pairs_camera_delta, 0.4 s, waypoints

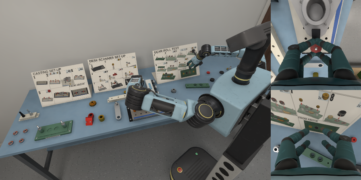R 486 -209 1274, -13 36 93, 91 -34 25, 32, tips 19 -24 131, 19 24 131, -19 24 131, -19 -24 131. L 28 101 1078, 8 74 67, 19 65 -74, 0, tips 20 3 128, 19 -7 130, -19 -5 129, -19 6 130. Base. Camera 1740, -9 -74 -67

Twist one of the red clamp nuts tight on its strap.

R: position x=+0 y=+0 z=-1 grip=+1 index index_x=+0 index_y=+0 index_z=+0 middle middle_x=+0 middle_y=+1 middle_z=+0 ring ring_x=+0 ring_y=+0 ring_z=+0 | L: position x=+0 y=-1 z=-2 rotation rx=-0.3 ry=-1.9 rz=-1.7 grip=+20 thumb thumb_x=-1 thumb_y=+15 thumb_z=+2 index index_x=+0 index_y=-12 index_z=+1 middle middle_x=+0 middle_y=-14 middle_z=+1 ring ring_x=+0 ring_y=+13 ring_z=+1 | base forward=+0 left=+0 turn_left=+0.0
